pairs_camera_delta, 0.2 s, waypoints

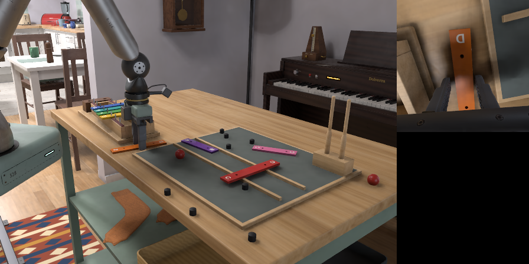R -172 32 1055, -1 95 32, 47 29 -84, 38. Base. Camera 1186, 0 -95 -32

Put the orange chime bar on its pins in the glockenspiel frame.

position x=+0 y=+3 z=+1 rotation rx=+0.5 ry=+0.2 rz=-0.4 grip=-38 | base forward=+0 left=+0 turn_left=+0.0
